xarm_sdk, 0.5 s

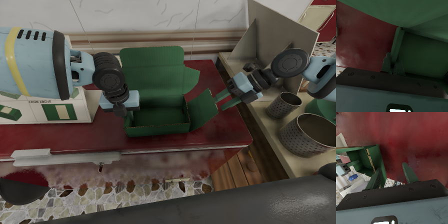R 485 -241 78, 11 59 -80, -1 -81 -59, 57. L 501 97 38, 7 0 -100, -5 -100 -1, 9. Base. Head -8 52. Camera 206 -11 427, 61 -9 -79, -14 -99 0
right.set_servo_cartesian([485.1, -241.1, 77.9, -143.6, -4.9, -4.3])
right.set_gripper_position(440)
left.set_servo_cartesian([501.1, 97.3, 38.1, -179.5, -3.8, -3.0])
left.set_gripper_position(69)
base.move(0.0, 0.0, 0.0)
head.move(-8.1, 52.1)

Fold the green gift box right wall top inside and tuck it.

right.set_servo_cartesian([485.6, -211.0, 100.6, -144.2, -4.4, -4.3])
right.set_gripper_position(441)
left.set_servo_cartesian([500.3, 98.4, 32.9, -179.0, -3.8, -2.9])
left.set_gripper_position(39)
base.move(-0.1, 0.0, 0.0)
